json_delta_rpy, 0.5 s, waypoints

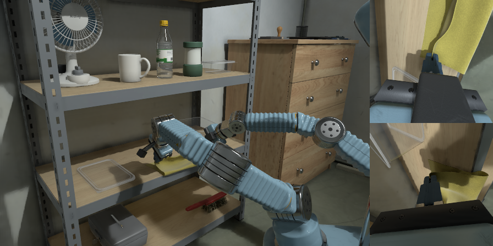R 427 493 495, 39 68 -62, -45 -45 -77, 2. L 268 651 498, 57 22 -79, -58 -57 -57, 2. Camera -692 465 942, 95 8 -29, 8 -100 0

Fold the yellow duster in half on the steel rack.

{"right": {"position": {"x": 1.5, "y": 1.3, "z": -1.7}, "rotation": {"roll": 0.2, "pitch": -0.2, "yaw": 0.0}, "grip": 0.00}, "left": {"position": {"x": 1.4, "y": 1.6, "z": -1.4}, "rotation": {"roll": 0.1, "pitch": 0.1, "yaw": 0.1}, "grip": 0.01}}
